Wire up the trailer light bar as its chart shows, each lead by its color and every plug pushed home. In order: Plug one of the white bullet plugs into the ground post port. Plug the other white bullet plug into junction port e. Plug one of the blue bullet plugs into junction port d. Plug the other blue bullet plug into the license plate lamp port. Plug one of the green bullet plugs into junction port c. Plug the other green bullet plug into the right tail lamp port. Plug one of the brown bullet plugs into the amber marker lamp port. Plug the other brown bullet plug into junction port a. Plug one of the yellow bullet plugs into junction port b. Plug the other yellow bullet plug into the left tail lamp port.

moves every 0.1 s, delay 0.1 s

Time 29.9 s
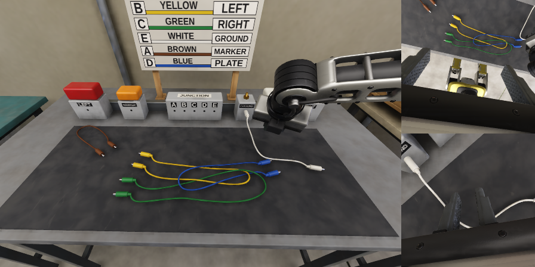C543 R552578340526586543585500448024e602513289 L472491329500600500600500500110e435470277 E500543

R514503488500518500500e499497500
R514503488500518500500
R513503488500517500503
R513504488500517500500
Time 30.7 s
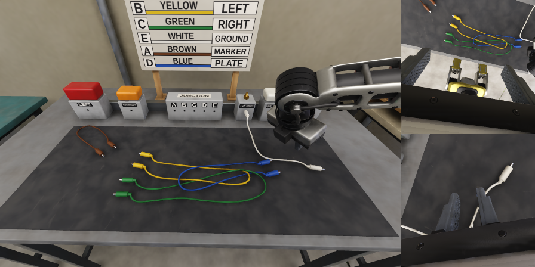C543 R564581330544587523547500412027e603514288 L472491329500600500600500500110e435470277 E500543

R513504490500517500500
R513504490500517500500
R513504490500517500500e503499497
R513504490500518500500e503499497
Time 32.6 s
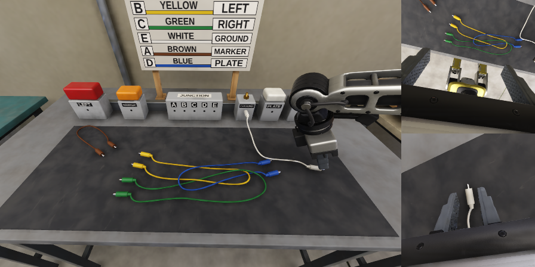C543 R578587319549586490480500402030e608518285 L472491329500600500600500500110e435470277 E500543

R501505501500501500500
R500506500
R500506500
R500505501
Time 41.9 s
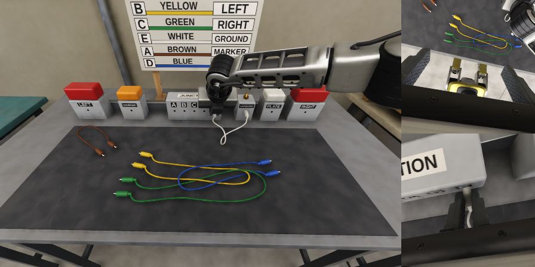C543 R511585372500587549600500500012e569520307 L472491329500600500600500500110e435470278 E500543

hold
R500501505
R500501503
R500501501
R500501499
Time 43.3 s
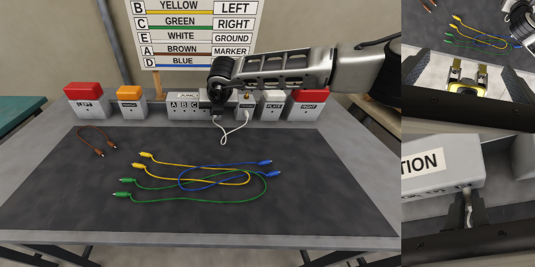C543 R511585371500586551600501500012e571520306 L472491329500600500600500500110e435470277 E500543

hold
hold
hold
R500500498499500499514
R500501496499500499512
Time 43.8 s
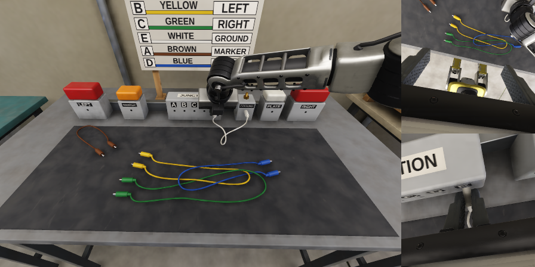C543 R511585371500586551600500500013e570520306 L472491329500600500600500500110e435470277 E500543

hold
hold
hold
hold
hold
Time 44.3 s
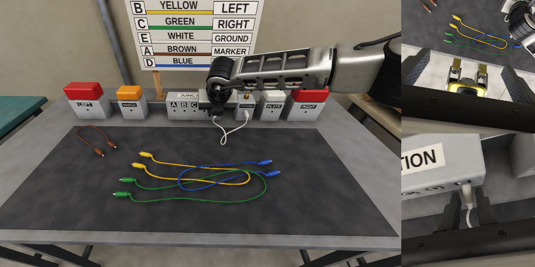C543 R511585370500586550600500500024e570520306 L472491329500600500600500500110e435470277 E500543

R500495498
R500489495
R500483493
R501481489499501500500
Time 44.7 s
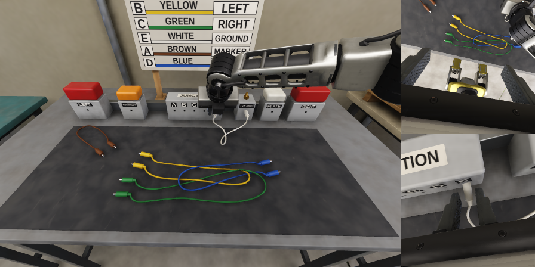C543 R511581368500586550600500500024e572518305 L472491329500600500600500500110e435470277 E500543

R502487479499503500500
R504494470500506500500
R509499468500511500500
R513500471500515500500
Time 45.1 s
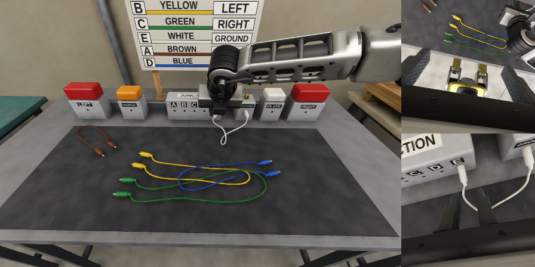C543 R513577357505587550600500490024e576514304 L472491329500600500600500500110e435470277 E500543

R515502475500516500500
R515503478500517499500e502494498
R515503480499517499500e499495499
R515503482499516500503e501498499
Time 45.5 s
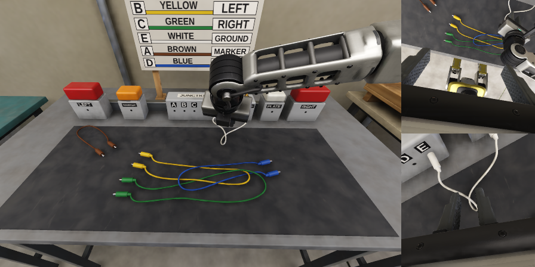C543 R519578347517586547594500466024e577512303 L472491329500600500600500500110e435470277 E500543

R517504483499516500500
R517504484500517500500
R516504485500517500500
R516504485499517499500
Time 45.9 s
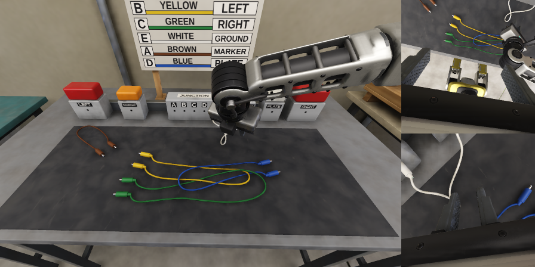C543 R527579339528587541582500443027e579512302 L472491329500600500600500500110e435470277 E500543

R515504486499517499500
R515505487500516500500
R515505487500516500500
R515505487500517500500
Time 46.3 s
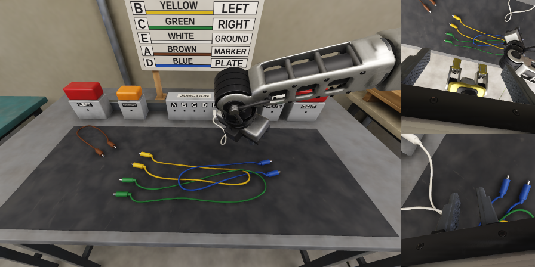C543 R533581333538587533566500424027e580513302 L472491329500600500600500500110e435470277 E500543

R515505487500517500500
R515505488500516500500
R514505488499516499500e503501499
R514505487499516499500e505500498
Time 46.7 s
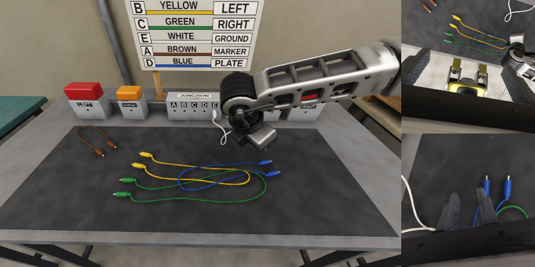C543 R540584328545587522544499410027e582515301 L472491329500600500600500500110e435470277 E500543

R512504489500514500500
R510504492500512500503
R507504494500509500500
R505503496500506500500
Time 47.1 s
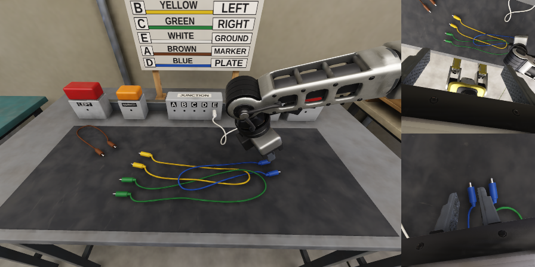C543 R544585324548587513527500404030e585516301 L472491329500600500600500500110e435470277 E500543

R502501498500503500500
hold
hold
R500500500
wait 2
R500501501
R500502501
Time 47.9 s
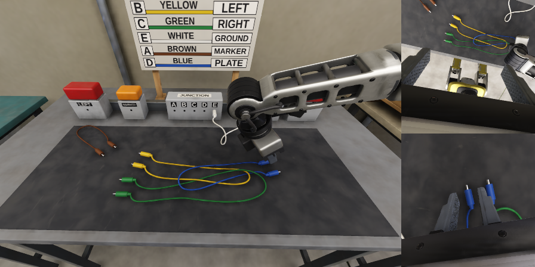C543 R545585323549587512524500403030e585516300 L472491329500600500600500500110e435470277 E500543

R500503500
R500505500
R500506501
R500505501
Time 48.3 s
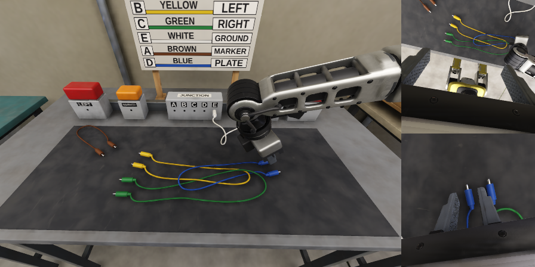C543 R545587324549587512524500403030e585517301 L472491329500600500600500500110e435470277 E500543

R500505500500499500500
R499505500
R499505500
R500505501
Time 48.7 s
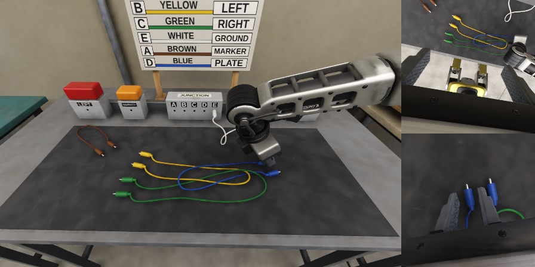C543 R545589324549587512525499403030e584518301 L472491329500600500600500500110e435470277 E500543

R500506501
R499506500500499500500
R499506500500499500497
R500505501
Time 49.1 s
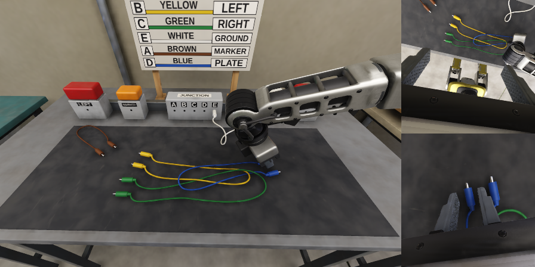C543 R545592324549587513526500403030e584520302 L472491329500600500600500500110e435470277 E500543

R501504501
hold
R500500500
hold
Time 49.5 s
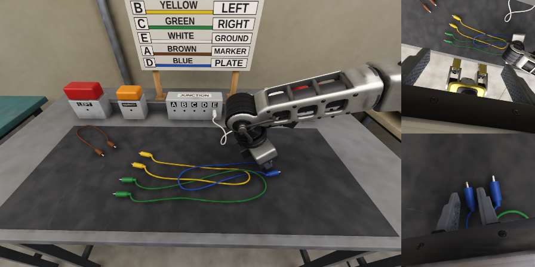C543 R545593324548587513526499403027e584520302 L472491329500600500600500500110e435470277 E500543

hold
R500500500500500500473
hold
R500500500501500501500
hold
R500500500500500500500
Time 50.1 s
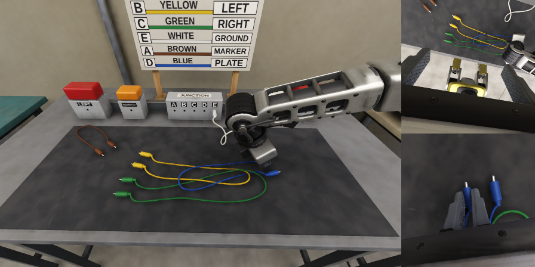C543 R545593324548587513526500403012e584520302 L472491329500600500600500500110e435470277 E500543

hold
hold
hold
R499495500500499500500
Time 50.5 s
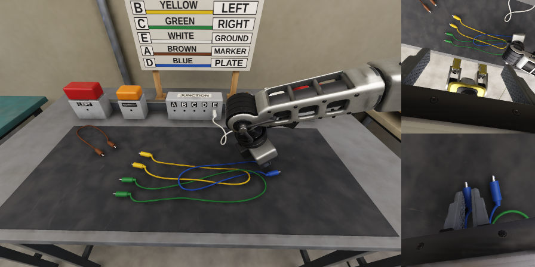C543 R545593324548587513526500403012e584520302 L472491329500600500600500500110e435470277 E500543

R498490501500498500500
R496485502500497500500
R493482502500495500500
R486484505500490500500
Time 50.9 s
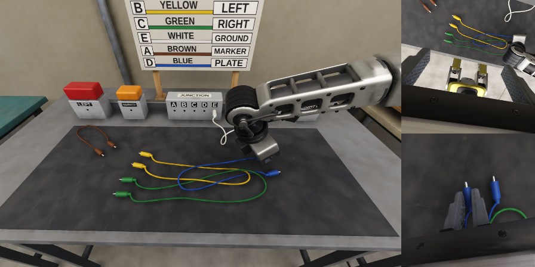C543 R543587325547587516531500405012e584517301 L472491329500600500600500500110e435470277 E500543

R479489507500486500500
R476493509500483500500
R475495509500482500500
R475496508500483500500e485494504
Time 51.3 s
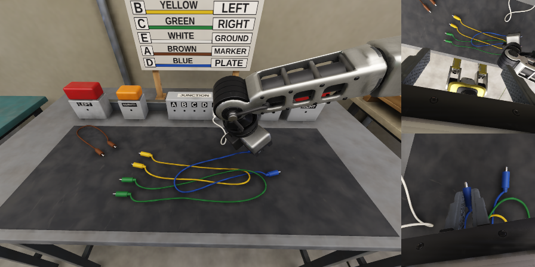C543 R533584328542587526553500415012e578515303 L472491329500600500600500500110e435470277 E500543

R476496508501483500500e486494503
R477498509501482500500e487497503
R477499509500483500500
R478499509500483500500
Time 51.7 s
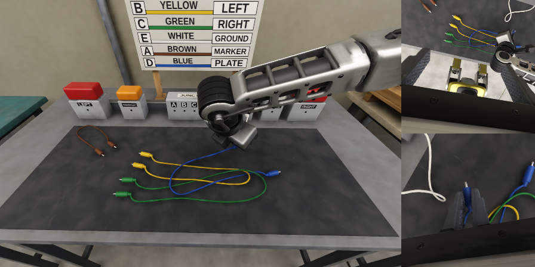C543 R522583332534586537573500432012e572513304 L472491329500600500600500500110e435470277 E500543

R479499510500482500500
R480499511500483500500
R481500513500483501500
R483500514500483501500
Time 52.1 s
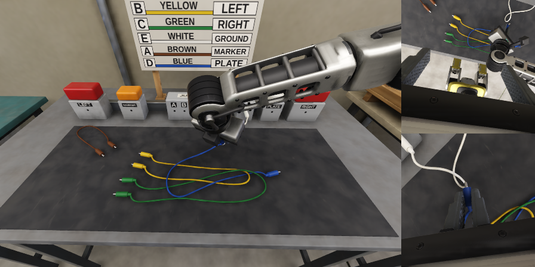C543 R513582337524586544589500454012e569514305 L472491329500600500600500500110e435470277 E500543

R484501515500483500500
R485501516500482500500
R486501518500482500500
R486502522500483501500
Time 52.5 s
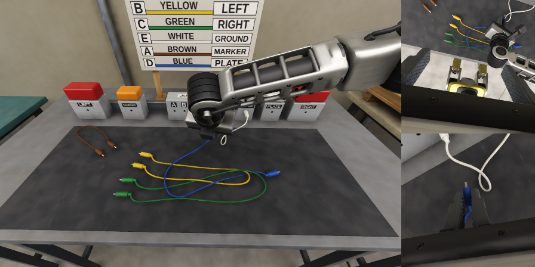C543 R507583344511587549598499479012e569515306 L472491329500600500600500500110e435470277 E500543

R487503525501484501500
R490503527501487500500
R493503528500491500500e494504502
R496503525500495500500
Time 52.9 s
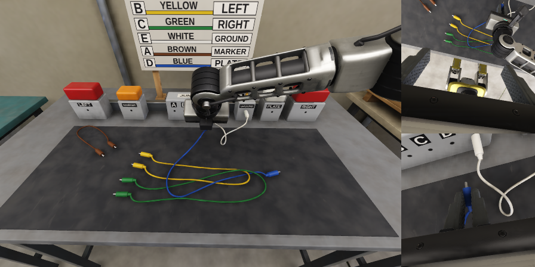C543 R502584356501587550600500498012e567517306 L472491329500600500600500500110e435470277 E500543

R499503521
R500501516
R500500512
R500500506
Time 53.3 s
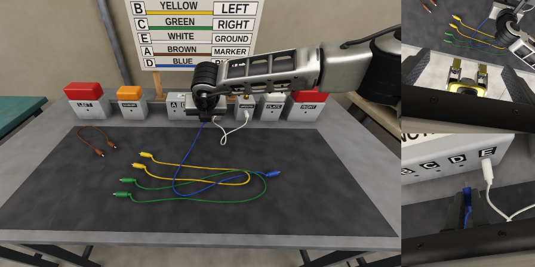C543 R502585364500586550600500500012e565519307 L472491329500600500600500500110e435470277 E500543

hold
hold
R500500500
R500500502
R499500504
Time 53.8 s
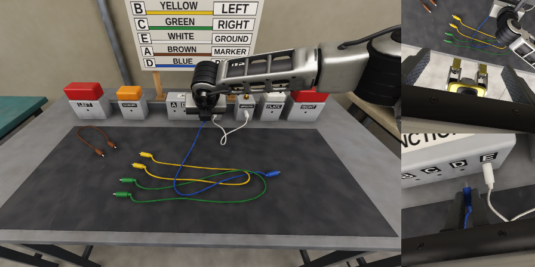C543 R502585365500586550600500500012e565520307 L472491329500600500600500500110e435470277 E500543

R499499505
R499499506
R499500506
R499500506
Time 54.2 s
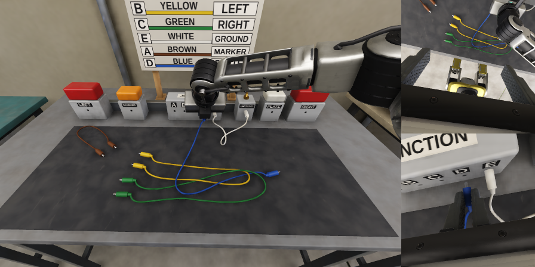C543 R501585367500586550600500500012e563520307 L472491329500600500600500500110e435470277 E500543

R500500505
R500500503
R500500502
R500500502
